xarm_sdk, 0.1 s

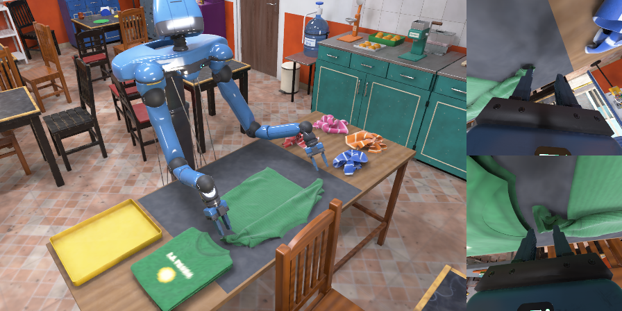R 692 -287 869, 47 4 -88, -7 100 0, 35. L 686 387 871, 62 -4 -78, 56 73 40, 45. Base. Camera 1566 -929 1981, -65 52 -56, 65 76 -3
right.set_servo_cartesian([692.5, -286.6, 868.8, 180.0, 28.2, -175.8])
right.set_gripper_position(318)
left.set_servo_cartesian([685.5, 386.7, 870.7, 153.2, 28.4, 129.2])
left.set_gripper_position(407)
base.move(0.0, 0.0, 0.0)

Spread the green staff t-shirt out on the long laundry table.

right.set_servo_cartesian([692.9, -286.6, 886.2, 180.1, 28.2, -175.8])
left.set_servo_cartesian([686.0, 386.7, 887.4, 153.1, 28.5, 129.2])
base.move(-0.1, 0.0, 0.0)
